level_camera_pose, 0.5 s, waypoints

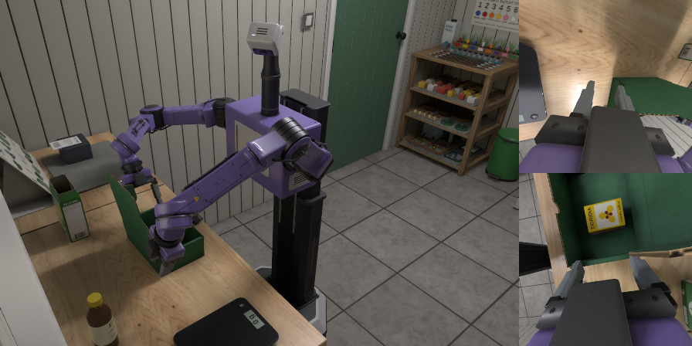R -369 818 1125, 29 89 -35, -78 1 -62, 85. L -249 761 798, -29 92 25, -56 -38 74, 40. Base. Camera 904, 0 52 85, 100 -1 0
R408705531529589465422501438085 L438690449471592525444462574040 B500500500

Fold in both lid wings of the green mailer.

R407707531528590465422500438086 L438693459469591527445460573040
